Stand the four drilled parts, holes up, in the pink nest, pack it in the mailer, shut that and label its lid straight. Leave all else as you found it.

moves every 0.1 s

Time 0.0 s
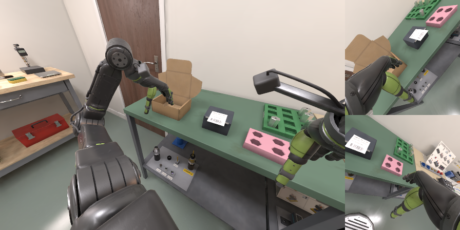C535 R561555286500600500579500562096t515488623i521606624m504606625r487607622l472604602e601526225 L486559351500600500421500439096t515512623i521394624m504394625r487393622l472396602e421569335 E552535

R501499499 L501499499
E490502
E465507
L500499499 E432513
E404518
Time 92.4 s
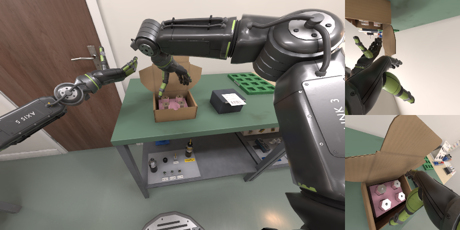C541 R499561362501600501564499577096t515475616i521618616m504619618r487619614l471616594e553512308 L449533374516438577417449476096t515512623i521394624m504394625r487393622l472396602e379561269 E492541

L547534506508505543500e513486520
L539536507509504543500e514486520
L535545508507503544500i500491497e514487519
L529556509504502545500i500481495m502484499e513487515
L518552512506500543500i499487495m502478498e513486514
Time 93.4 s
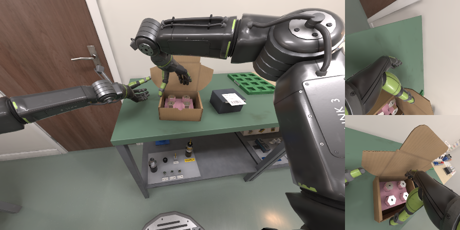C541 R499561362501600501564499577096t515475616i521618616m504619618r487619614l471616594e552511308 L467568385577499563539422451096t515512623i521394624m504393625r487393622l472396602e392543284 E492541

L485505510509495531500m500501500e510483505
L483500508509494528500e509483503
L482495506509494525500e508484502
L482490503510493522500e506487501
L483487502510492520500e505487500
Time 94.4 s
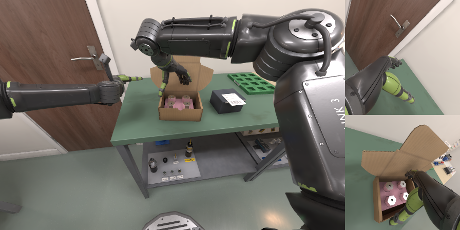C541 R499561362501600501564499577096t515475616i521618616m504619618r487619614l471616594e552511308 L449559388549521585587487453096t515512623i521394624m504393625r487393622l472396602e398528284 E492541

L493485496508496506500e502494499
L495486496507496505500e501495499
L497488496506497504500e501496499
L498491496504498503500e501497499
L499493497503499502500e501497499
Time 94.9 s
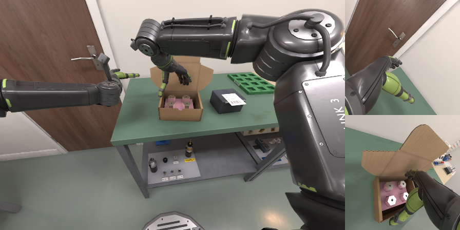C541 R499561362501600501564499577096t515475616i521618616m504619618r487619614l471616594e552512308 L446553387543516589590499456096t515512623i521394624m504393625r487393622l472396602e398525283 E492541

hold
L500498499
hold
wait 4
L502498498
L502497498
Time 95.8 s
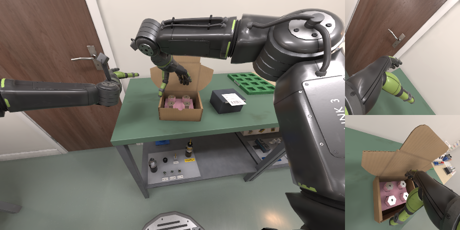C541 R499561362501600501564499577096t515475616i521618616m504619618r487619614l471616594e552512308 L446553387543515589590500457096t515512623i521394624m504393625r487393622l472396602e398525283 E492541

hold
hold
hold
R506498498501500502500t500504503i500493505m500491506r500491505l501492506
R512498496504501504500t500512507i500489507m500488507r500488507l501489508
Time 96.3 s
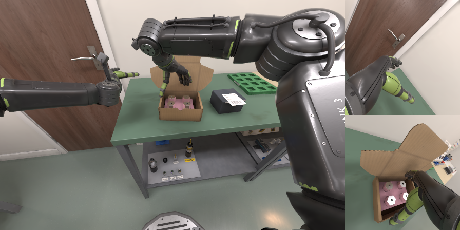C541 R500560362499600502564499577096t515477617i521615619m504614621r487614617l472611597e554511308 L446553387543515589590500456096t515512623i521394624m504393625r487393622l472396602e398524283 E492541

R522497493508501508500i500488507m500487506r500488506l500489508
R530497490510501511500t500509504i500487505m500487503r500489503l500491506
R535496488511502512500t500514503i500488503m500489501r500490501l500492505
R536497488512502513500t500512502m500488500r500487500l501493504e554502484
R535498489513502513500t500508501i500495500m500495500r500495500l501493503
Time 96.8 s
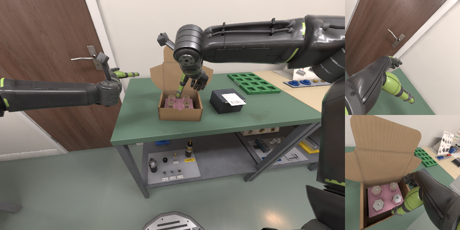C541 R515559357479595523567497574083t515497625i521597626m504594625r487595621l472597606e579511303 L446552387543515589590500456096t515512623i521394624m504393625r487393622l472396602e398524283 E492541

R534498490512502513500t500504500i500496500m500495500r500495500l500496502
R530498498512501512500t500504500i500496500r500497500l500498501
R526497508512501512500t500504500i500496500
R521497518512502512500t500507501m500498500
R517497525513502513500t500501500m500499500e521518492
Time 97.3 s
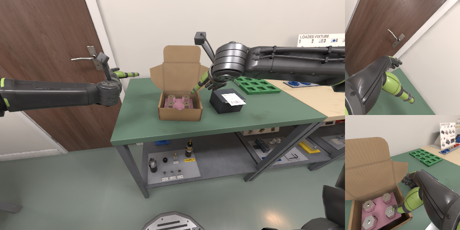C541 R529557362459580544570497571072t515504625i521591626m504591625r487592621l473593608e601520295 L446553387543515589590500456096t515512623i521394624m504393625r487393622l472396602e398524283 E492541

R514497528513502513500t500508500i500497500m500497500
R514496529513502513500t500497500i500501500m500500499
R515496529513502513500t500498500i500501500m500501500
R515497528513502513500
R515498528513502513500t500499499 L500499499
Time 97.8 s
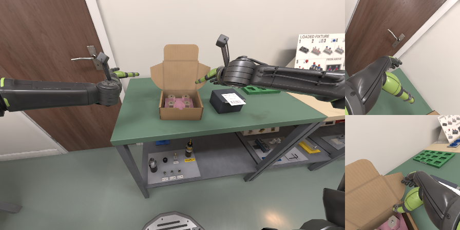C541 R536555379444555562573497569072t515503625i521590626m504591625r487592621l473593608e609530292 L446552387543515589590500456096t515512623i521394624m504393625r487393622l472396602e398524283 E492541

R515498529513502513500e507517500
R515497529513502513500e504514501
R514497529513502513500e503521504
R513498529513502512500e501528507
R513497527512502512500e499531508
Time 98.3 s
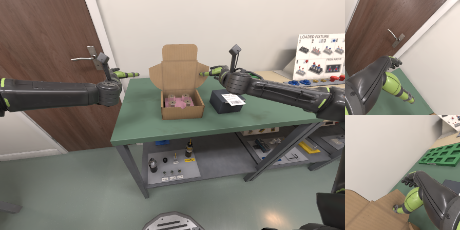C541 R543553396437526573575499566073t515502624i521591626m504591625r487592621l473593608e612541294 L446553387543515589590500457096t515512623i521394624m504393625r487393622l472396602e398524283 E492541

R510497520509502509500e499526506
R507498513506501506500
R502498506
R500499501501501501500t500502501
hold
